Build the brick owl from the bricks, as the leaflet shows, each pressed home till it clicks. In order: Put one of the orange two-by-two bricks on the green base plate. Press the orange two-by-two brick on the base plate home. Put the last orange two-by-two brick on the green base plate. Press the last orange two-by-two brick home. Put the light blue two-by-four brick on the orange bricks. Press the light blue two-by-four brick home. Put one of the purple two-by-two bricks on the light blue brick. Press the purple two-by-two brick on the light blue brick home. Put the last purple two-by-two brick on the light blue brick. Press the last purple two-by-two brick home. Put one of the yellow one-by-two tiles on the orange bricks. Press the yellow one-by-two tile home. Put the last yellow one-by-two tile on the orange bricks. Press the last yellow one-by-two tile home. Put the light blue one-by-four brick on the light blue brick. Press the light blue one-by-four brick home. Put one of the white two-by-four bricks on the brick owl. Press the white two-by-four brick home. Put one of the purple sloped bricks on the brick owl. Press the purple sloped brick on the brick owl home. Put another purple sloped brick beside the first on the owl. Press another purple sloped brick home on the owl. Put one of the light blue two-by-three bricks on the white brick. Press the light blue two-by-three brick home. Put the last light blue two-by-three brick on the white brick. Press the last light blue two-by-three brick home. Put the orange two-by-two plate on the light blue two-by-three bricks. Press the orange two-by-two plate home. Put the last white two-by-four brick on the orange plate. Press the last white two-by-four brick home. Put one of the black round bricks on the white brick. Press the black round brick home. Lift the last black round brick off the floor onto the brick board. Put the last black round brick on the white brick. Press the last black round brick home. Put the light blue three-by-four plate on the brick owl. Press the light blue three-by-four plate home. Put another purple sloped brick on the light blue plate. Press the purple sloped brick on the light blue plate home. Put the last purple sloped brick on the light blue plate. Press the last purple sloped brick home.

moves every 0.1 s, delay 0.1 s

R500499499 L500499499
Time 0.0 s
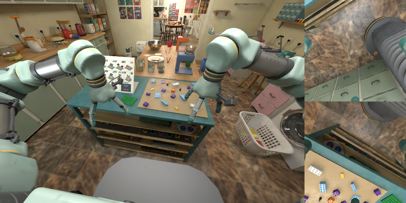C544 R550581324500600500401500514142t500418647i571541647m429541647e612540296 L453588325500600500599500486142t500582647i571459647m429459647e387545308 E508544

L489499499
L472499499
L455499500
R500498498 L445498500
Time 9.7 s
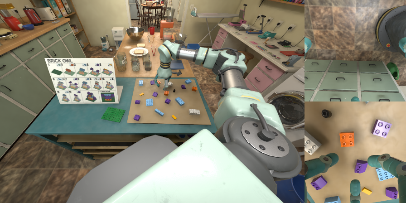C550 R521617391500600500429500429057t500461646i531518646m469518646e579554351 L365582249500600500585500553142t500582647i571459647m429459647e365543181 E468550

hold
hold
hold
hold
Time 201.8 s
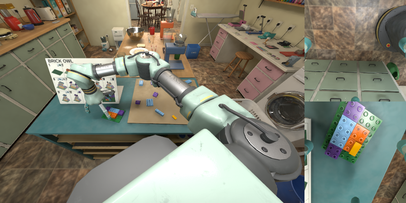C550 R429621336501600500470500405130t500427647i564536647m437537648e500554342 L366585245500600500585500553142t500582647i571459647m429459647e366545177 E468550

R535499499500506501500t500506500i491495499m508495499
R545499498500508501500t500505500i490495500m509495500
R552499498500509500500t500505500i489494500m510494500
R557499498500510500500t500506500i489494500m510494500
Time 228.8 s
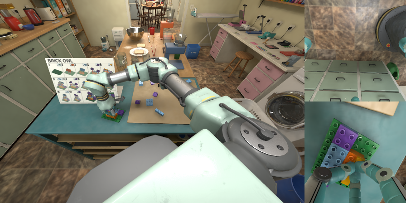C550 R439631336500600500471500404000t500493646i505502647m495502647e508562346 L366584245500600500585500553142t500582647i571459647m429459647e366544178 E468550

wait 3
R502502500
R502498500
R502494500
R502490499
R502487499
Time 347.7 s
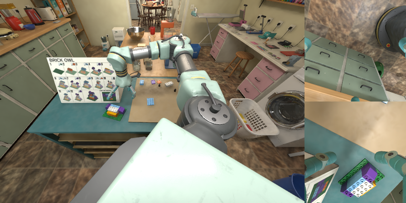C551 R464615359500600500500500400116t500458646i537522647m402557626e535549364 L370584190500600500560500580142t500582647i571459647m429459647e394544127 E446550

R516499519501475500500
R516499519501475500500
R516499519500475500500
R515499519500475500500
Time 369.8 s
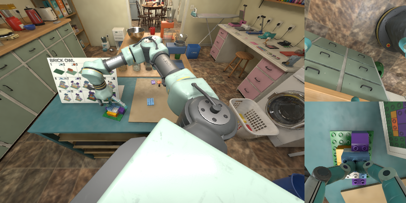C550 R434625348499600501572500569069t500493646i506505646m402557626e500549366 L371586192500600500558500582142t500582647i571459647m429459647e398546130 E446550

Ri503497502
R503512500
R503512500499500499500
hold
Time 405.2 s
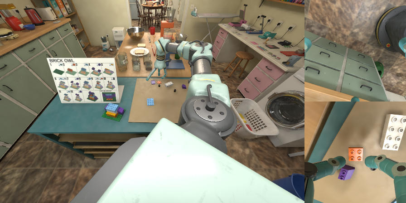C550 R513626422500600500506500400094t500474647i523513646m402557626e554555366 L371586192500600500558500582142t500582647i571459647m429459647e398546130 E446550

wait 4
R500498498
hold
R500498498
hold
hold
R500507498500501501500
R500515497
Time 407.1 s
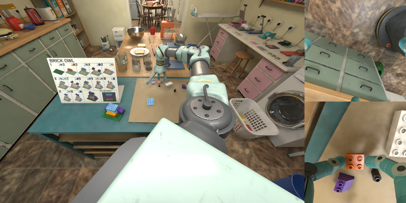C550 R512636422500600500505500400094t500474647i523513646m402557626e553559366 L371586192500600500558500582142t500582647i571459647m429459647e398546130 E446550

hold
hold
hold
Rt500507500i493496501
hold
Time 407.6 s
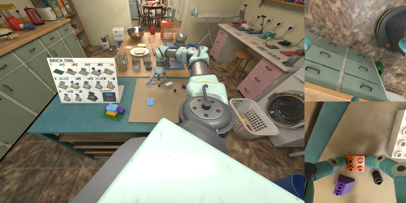C550 R512637422500600500505500400092t500476647i522512647m402557626e552559366 L371586192500600500558500582142t500582647i571459647m429459647e398546130 E446550

Ri492496500
Ri493496499
Rt500503499i489494497
Rt500505499
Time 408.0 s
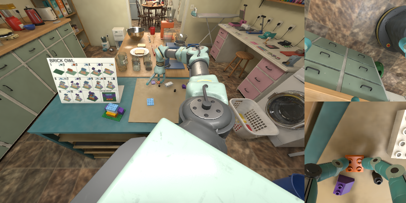C550 R512637422500600500505500400086t500479647i516511648m402557626e552559366 L371586192500600500558500582142t500582647i571459647m429459647e398546130 E446550

Rt500507498
Rt500508497i493493496
hold
hold
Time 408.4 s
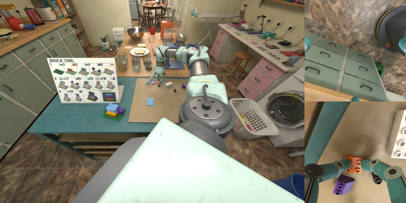C550 R512637422500600501505501400083t500483646i514511648m402557626e552559366 L371586192500600500558500582142t500582647i571459647m429459647e398546130 E446550

Rt500491500i508504500
Rt500489499i507504499
Rt500489499
Rt500492500i505503500
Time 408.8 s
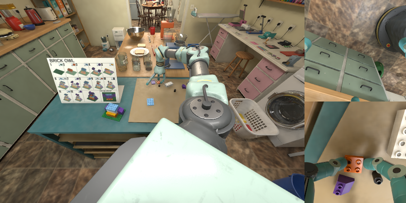C550 R512637422500600500505500400093t500473645i520514647m402557626e552559366 L371586192500600500558500582142t500582647i571459647m429459647e398546130 E446550

Rt500499501i503500500
Rt500502502i502499500
Ri501498499
hold
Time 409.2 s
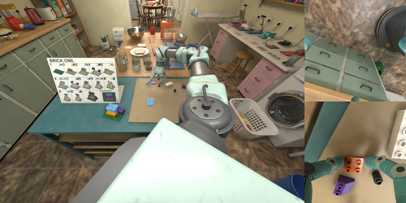C550 R512637422500600500505500400095t500473647i522514647m402557626e552559366 L371586192500600500558500582142t500582647i571459647m429459647e398546130 E446550

Rt500501500
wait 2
R499499499500503500500
R498500500500505500500
R497500500500508500500
R497500500500508500500
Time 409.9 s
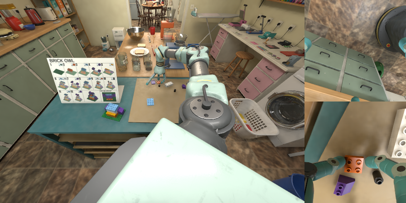C550 R512637422500600500502500400095t500473647i523513647m402557626e552559367 L371586192500600500558500582142t500582647i571459647m429459647e398546130 E446550

hold
hold
hold
hold
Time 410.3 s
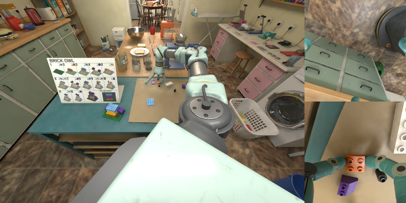C550 R511638422500600500496500400095t500473647i523513647m402557626e551560367 L371586192500600500558500582142t500582647i571459647m429459647e398546130 E446550

hold
Rt500506500i492495500
hold
hold
Ri495496499
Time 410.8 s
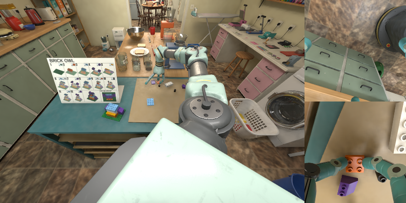C550 R511637422500600500496500400088t500478647i518511648m402557626e551560367 L371586192500600500558500582142t500582647i571459647m429459647e398546130 E446550

Rt500504499i492495498
Rt500505498i490493496
Rt500507497i489491495
Rt500507497i489490493
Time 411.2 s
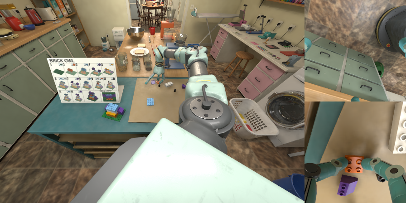C550 R511637422500600500496500400086t500478647i515511648m402557626e551560367 L371586192500600500558500582142t500582647i571459647m429459647e398546130 E446550

Rt500508497i491488494
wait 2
R501498499
R501497499
R501495499
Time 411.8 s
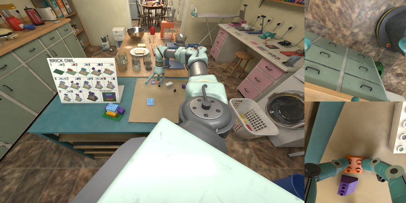C550 R511637422500600500496500400086t500479646i515511648m402557626e551559367 L371586192500600500558500582142t500582647i571459647m429459647e398546130 E446550

R501493499
R501491499
R500491499
R500493499
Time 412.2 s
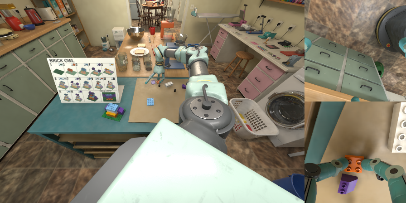C550 R511636422500600500496500400086t500479647i515511648m402557626e552559367 L371586192500600500558500582142t500582647i571459647m429459647e398546130 E446550

hold
hold
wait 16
R501494499
R501490499
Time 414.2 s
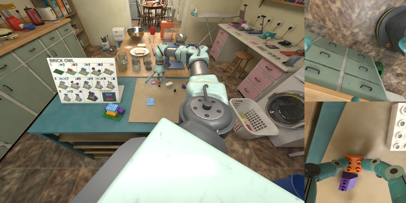C550 R511635422500600500496500400086t500479647i515511648m402557626e552558367 L371586192500600500558500582142t500582647i571459647m429459647e398546130 E446550

R501485499
R501482499
R500479499
R500479499
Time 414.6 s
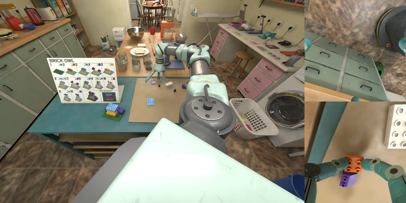C550 R511631422500600500496500400086t500479647i515511648m402557626e553557366 L371586192500600500558500582142t500582647i571459647m429459647e398546130 E446550

R500483499
hold
hold
hold
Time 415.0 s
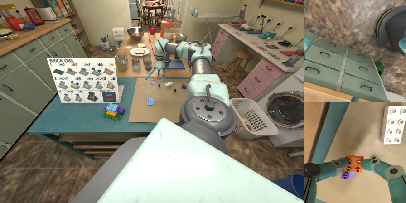C550 R511626422500600500496500400086t500479647i515511648m402557626e553555366 L371586192500600500558500582142t500582647i571459647m429459647e398546130 E446550

hold
R498495493500499500500
R495490487500497500500
R490484479500495500500
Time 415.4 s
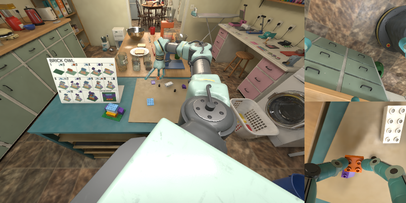C550 R511625421500600500497500400086t500479647i515511648m402557626e554555366 L371586192500600500558500582142t500582647i571459647m429459647e398546130 E446550

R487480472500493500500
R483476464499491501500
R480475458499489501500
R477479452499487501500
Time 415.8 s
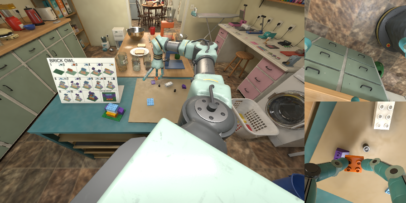C550 R506619411499600500506500400086t500479647i515511648m402557626e559553365 L371586192500600500558500582142t500582647i571459647m429459647e398546130 E446550

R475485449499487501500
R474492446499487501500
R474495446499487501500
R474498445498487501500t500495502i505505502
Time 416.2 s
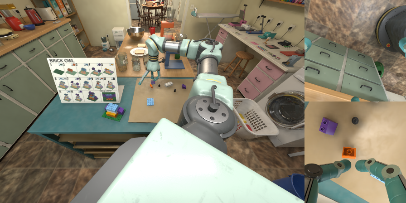C550 R498615395498600499520500402074t500486644i508500643m402557626e562552364 L371586192500600500558500582142t500582647i571459647m429459647e398546130 E446550

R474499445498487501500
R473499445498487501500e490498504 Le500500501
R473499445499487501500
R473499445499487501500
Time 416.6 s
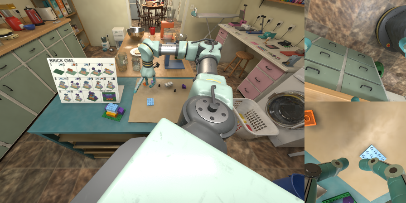C550 R489615378498600498534499406084t500479647i515508646m402557626e560552365 L371586192500600500558500582142t500582647i571459647m429459647e398546130 E446550

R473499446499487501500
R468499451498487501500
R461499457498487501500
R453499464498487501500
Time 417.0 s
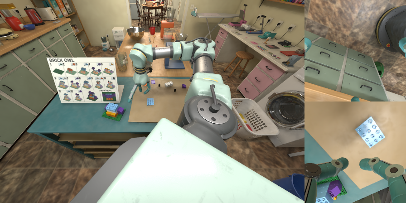C551 R483614358497600496544498410085t500479647i515508646m402557626e554550360 L370584191500600500560500580142t500582647i571459647m429459647e394544127 E446550

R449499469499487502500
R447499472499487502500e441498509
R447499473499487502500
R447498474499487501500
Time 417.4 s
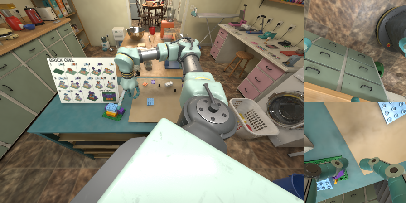C551 R466614349497600495557498418085t500479647i515508646m402557626e537550363 L370584191500600500560500580142t500582647i571459647m429459647e394543127 E446550

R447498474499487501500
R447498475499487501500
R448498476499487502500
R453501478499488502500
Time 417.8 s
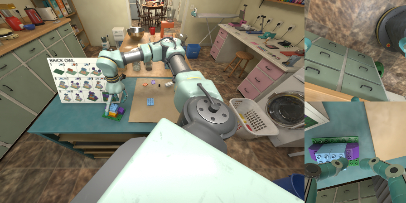C550 R447615345497600493570497428085t500479647i515508646m402557626e516552369 L372586192500600500558500582142t500582647i571459647m429459647e398545130 E446550

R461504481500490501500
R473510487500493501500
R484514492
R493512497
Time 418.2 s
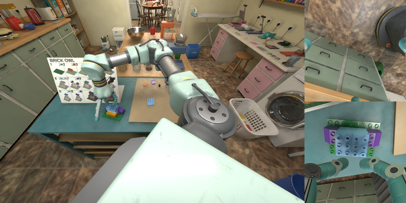C550 R436618340497600493576497435085t500479647i515508646m402557626e505553367 L372586192500600500558500582142t500582647i571459647m429459647e399545130 E446550

hold
hold
R501500500
hold
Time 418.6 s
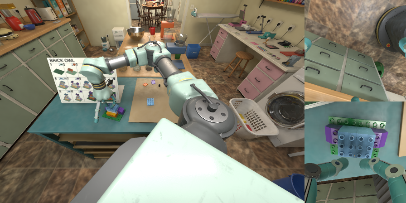C550 R435620340497600493576498435085t500479647i515508646m402557626e504555366 L372586192500600500558500582142t500582647i571459647m429459647e398545130 E446550

hold
hold
R502499500
R503499501
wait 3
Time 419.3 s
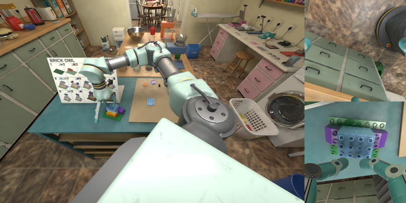C550 R436620340496600493576498435085t500479647i515508646m402557626e504555366 L372586192500600500558500582142t500582647i571459647m429459647e398545130 E446550

hold
Rt500514498i507505500m508495508
Rt500521490m513492512
R501499500t500524485i508505500m513492512
Rt500522482i509505500m514492510
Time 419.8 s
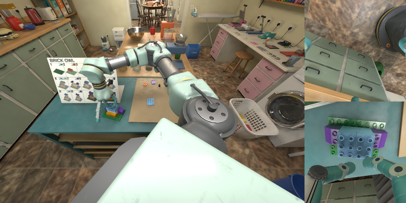C550 R436620340496600493576498435068t500500638i521513646m413550637e505555366 L372586192500600500558500582142t500582647i571459647m429459647e398545130 E446550

Rt500519482i510505500m515492509
Rt500515484m515492508
Rt500513486m515491507
Rt500511486m516491506
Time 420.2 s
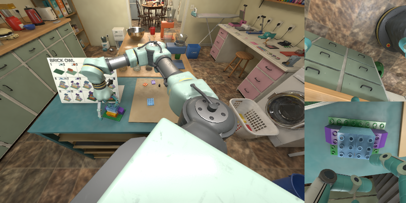C550 R436620340496600493576498435076t500522616i531517646m431540647e504555366 L372586192500600500558500582142t500582647i571459647m429459647e398545130 E446550

Rt500506486m516491505
Rt500502494m516491503
Rt500499497m513493502
Rt500499497m510494500
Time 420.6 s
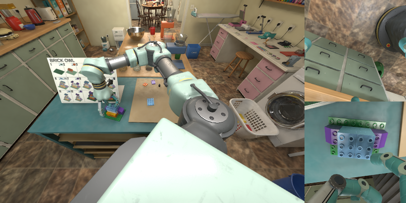C550 R436620340496600493576498435065t500528605i531518646m450529652e504555366 L372586192500600500558500582142t500582647i571459647m429459647e398545130 E446550

Rm507495500
Rt500500496m506496499
R502498501t500500496m506497499
R505493503m505497498
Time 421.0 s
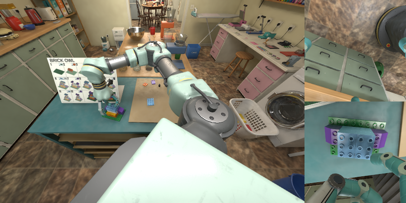C550 R436620340496600493576498435058t500527600i531518646m458524651e504555366 L372586192500600500558500582142t500582647i571459647m429459647e398545130 E446550

R510487506t500500499m505497498
R516481510500501500500m505497498
R521478513501503500500t500500501m505497498
R527481517503508501500m505497497
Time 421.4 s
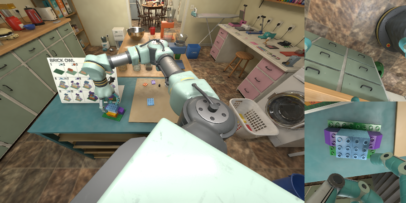C550 R439616343496600493576498435053t500527599i531518646m465520649e509552368 L372586192500600500558500582142t500582647i571459647m429459647e399545130 E446550

R531486520505513501500t500501502m504498498
R535491522507517502500
R536494523508519502500t500501502
R537496523508520502500t500500502
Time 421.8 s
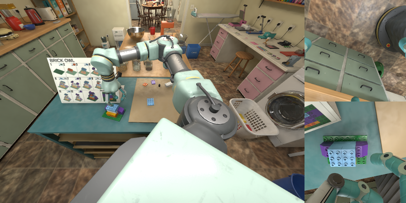C550 R449612349494600500565504424051t500528601i531518646m468518647e520550369 L372586192500600500558500582142t500582647i571459647m429459647e398545130 E446550

R537497523508521502500
R537497524508521501500t500500501
R536496524509521501500
R536496524509520502500
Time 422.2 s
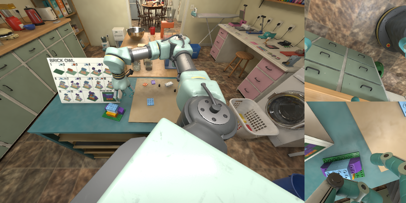C550 R460611357493599510546512412051t500528603i531518646m468518647e532550370 L372586192500600500558500582142t500582647i571459647m429459647e398545130 E446550

R536496524509520502500
R534498524509520502500
R530499525510520501500
R524502527512519500500
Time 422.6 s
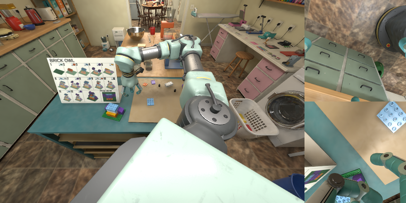C550 R470611366494598521525522406051t500528603i531518646m469518647e542550369 L372586192500600500558500582142t500582647i571459647m429459647e398545130 E446550

R518504529513518499500
R514506530514517499500
R512507530515516499500
R511507530515516499500
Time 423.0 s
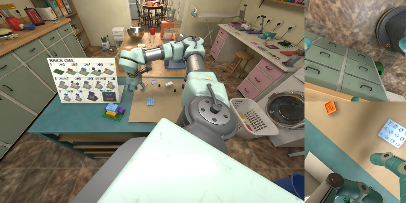C550 R475613376500593536507536407051t500528603i531518646m469518647e543551369 L371586192500600500558500582142t500582647i571459647m429459647e398545130 E446550

R511507530515516499500
R511507530515517499500e489500502 Le499500502
R511507531515517499500
R512507531515517499500
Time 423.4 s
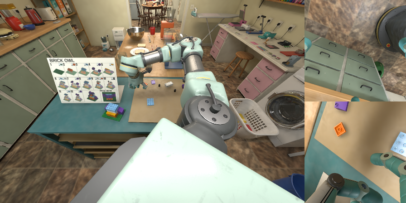C550 R478615386509587549491550414051t500528603i531518646m469518647e541551369 L372586192500600500558500582142t500582647i571459647m429459647e398545130 E446550

R511507531515517498500e482493502
R511508531515517498500 Le498503501
R509509532515516498500e471482502
R507514532516514497500
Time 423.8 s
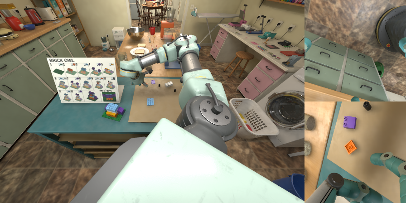C550 R481618396520578560478563426051t500528603i531518646m469518647e535548370 L371585192500600500558500582142t500582647i571459647m429459647e398545130 E446550

R504518533517512495500
R503521533517510494500
R501521531516509493500
R500518526514507494500
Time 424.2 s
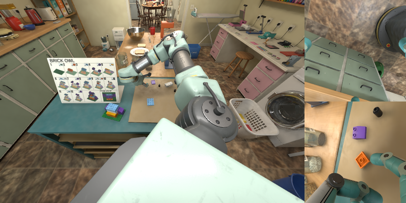C550 R482624407532565569473576441051t500528603i531518646m469518647e522547370 L371586192500600500558500582142t500582647i571459647m429459647e398546130 E446550

R500515520511505495500
R500509513507503497500
R501504507
hold
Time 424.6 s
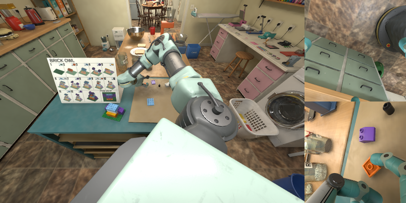C550 R482628412538556573474583450051t500528603i531518646m469518647e514549368 L372586192500600500558500582142t500582647i571459647m429459647e398546130 E446550

hold
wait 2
Ri495497500m505497500
hold
hold
